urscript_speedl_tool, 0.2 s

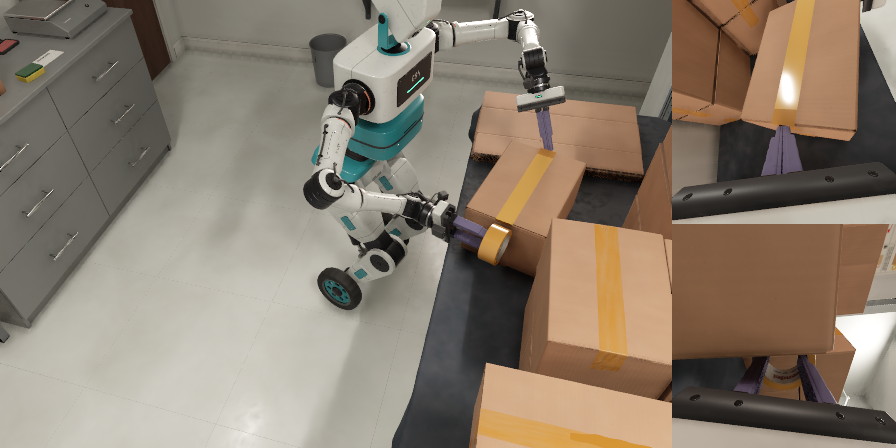R 352 1113 994, 80 0 -60, -14 -97 -19, 49. L 573 1056 1317, 18 80 -58, -89 39 25, 0. Base. Camera 1248, -4 71 70, 100 6 0

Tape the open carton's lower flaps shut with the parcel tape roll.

speedl(in_tool([0.000, 0.000, 0.000, 0.00, 0.00, 0.00]), a=5) # right
rq_move(95) # right
speedl(in_tool([0.000, 0.000, 0.000, 0.00, 0.00, 0.00]), a=5) # left
rq_move(245) # left
set_base([0.000, 0.000, 0.00])
